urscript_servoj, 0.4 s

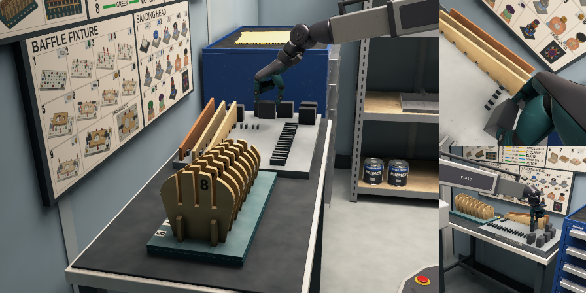R joints 25 77 144 20 -44 -33, 713 -246 109, 0 0 -100, 100 -4 0, 26, tips 15 14 122, 15 77 123, 7 32 72, -8 28 65, -17 31 57. Torso joints 687. Base. Camera 625 1204 518, 16 -92 -36, -99 -15 -4
servoj([0.4351, 1.3412, 0.144, 0.3430, -0.7622, -0.5788])
rq_move(185)
set_thumb([0.015, 0.014, 0.122])
set_index([0.015, 0.077, 0.123])
set_middle([0.007, 0.032, 0.072])
set_ring([-0.008, 0.028, 0.065])
set_little([-0.017, 0.031, 0.057])
set_torso([0.687])
set_base([0.000, 0.000, 0.0000])

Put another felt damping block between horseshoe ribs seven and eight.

servoj([0.3144, 1.3884, 0.121, 0.2293, -0.7728, -0.3802])
rq_move(225)
set_thumb([0.016, 0.029, 0.119])
set_index([0.016, 0.060, 0.121])
set_middle([0.007, 0.032, 0.071])
set_ring([-0.008, 0.028, 0.064])
set_little([-0.017, 0.031, 0.058])
set_base([0.000, 0.000, -0.0001])
